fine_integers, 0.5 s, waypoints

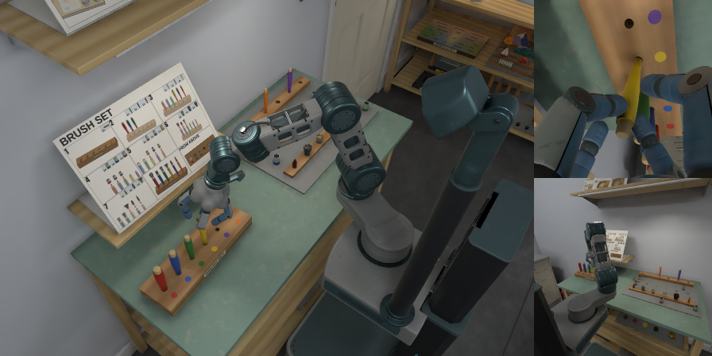R 501 285 164, 23 21 -95, -55 83 5, 13, tips 0 -7 156, 37 0 158, 0 24 158, -37 0 158. Base. Camera -86 751 1184, 39 -52 -76, -80 -60 0
50139,28462,16411,-8096,27338,2040,1293,0,-744,15568,3743,0,15753,0,2449,15766,-3704,0,15765,0,0,0

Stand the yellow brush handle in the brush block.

50033,28474,15220,-8108,27316,1919,0,0,61,15123,3773,0,15761,0,1145,15185,-3755,0,15769,-32,2,0
